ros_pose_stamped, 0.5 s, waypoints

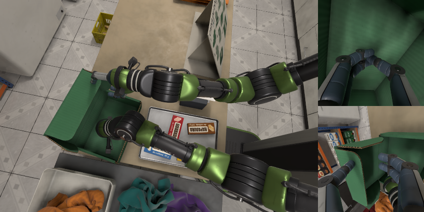R 796 -4 211, 65 -1 -76, -76 1 -65, 49, tips 0 -43 146, 12 23 146, -12 24 147. L 785 109 16, 19 -4 -98, 96 22 17, 0, tips 0 -1 141, 12 -2 143, -12 -1 145. Base. Camera 590 201 727, 3 -34 -94, -97 -24 5
right_pose: {position: {x: 0.7956, y: -0.0041, z: 0.2108}, orientation: {x: -0.657, y: 0.670, z: -0.247, w: 0.242}}
right_gripper: {position: 0.0494}
right_thumb: {thumb_x: 0.0000, thumb_y: -0.0430, thumb_z: 0.1457}
right_index: {index_x: 0.0115, index_y: 0.0234, index_z: 0.1465}
right_middle: {middle_x: -0.0115, middle_y: 0.0236, middle_z: 0.1466}
left_pose: {position: {x: 0.7849, y: 0.1094, z: 0.0162}, orientation: {x: 0.625, y: 0.775, z: 0.042, w: 0.086}}
left_gripper: {position: 0.0000}
left_thumb: {thumb_x: 0.0000, thumb_y: -0.0012, thumb_z: 0.1414}
left_index: {index_x: 0.0115, index_y: -0.0016, index_z: 0.1428}
left_middle: {middle_x: -0.0115, middle_y: -0.0007, middle_z: 0.1445}
base: {forward: 0.0000, left: 0.0000, turn_left: 0.000}

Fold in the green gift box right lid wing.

right_pose: {position: {x: 0.8201, y: -0.0063, z: 0.1874}, orientation: {x: -0.667, y: 0.674, z: -0.226, w: 0.224}}
right_gripper: {position: 0.0438}
right_thumb: {thumb_x: 0.0000, thumb_y: -0.0359, thumb_z: 0.1461}
right_index: {index_x: 0.0115, index_y: 0.0237, index_z: 0.1465}
right_middle: {middle_x: -0.0115, middle_y: 0.0244, middle_z: 0.1468}
left_pose: {position: {x: 0.7825, y: 0.1093, z: 0.0007}, orientation: {x: 0.624, y: 0.776, z: 0.032, w: 0.082}}
left_thumb: {thumb_x: 0.0000, thumb_y: -0.0179, thumb_z: 0.1308}
left_index: {index_x: 0.0115, index_y: 0.0112, index_z: 0.1370}
left_middle: {middle_x: -0.0115, middle_y: 0.0143, middle_z: 0.1364}
base: {forward: 0.0001, left: 0.0001, turn_left: 0.001}
